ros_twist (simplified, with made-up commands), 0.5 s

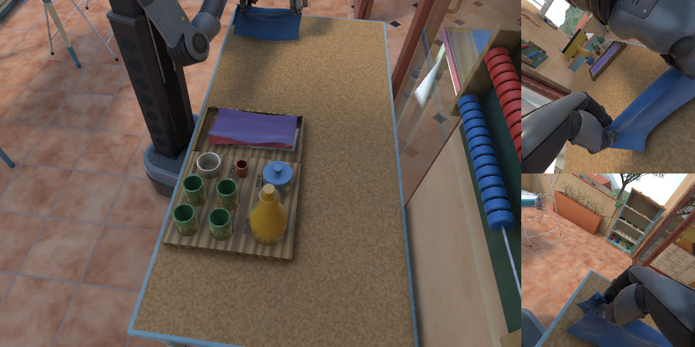R 193 200 104, -15 -3 -99, -22 98 1, 0, tips 23 39 123, 24 55 124, 6 50 120, -13 40 67. L 375 249 113, 15 5 -99, -28 96 1, 0, tips 23 -39 123, 24 -54 123, 6 -49 120, -13 -40 67. Base. Camera 736 -952 836, -22 54 -81, 92 39 0

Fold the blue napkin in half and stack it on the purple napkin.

right_twist: {linear: {x: 0.073, y: -0.068, z: 0.059}, angular: {x: -0.05, y: 0.12, z: 0.07}}
right_gripper: {position: 0.000}
right_thumb: {thumb_x: 0.000, thumb_y: 0.000, thumb_z: 0.000}
right_index: {index_x: 0.000, index_y: 0.000, index_z: 0.000}
right_middle: {middle_x: 0.000, middle_y: 0.000, middle_z: 0.000}
right_ring: {ring_x: 0.000, ring_y: 0.000, ring_z: 0.000}
left_twist: {linear: {x: 0.071, y: -0.062, z: 0.054}, angular: {x: 0.02, y: -0.09, z: -0.02}}
left_gripper: {position: 0.000}
left_thumb: {thumb_x: 0.000, thumb_y: 0.000, thumb_z: 0.000}
left_index: {index_x: 0.000, index_y: 0.000, index_z: 0.000}
left_middle: {middle_x: 0.000, middle_y: 0.000, middle_z: 0.000}
left_ring: {ring_x: 0.000, ring_y: 0.000, ring_z: 0.000}
cmd_vel: {linear: {x: 0.000, y: 0.000}, angular: {z: 0.000}}
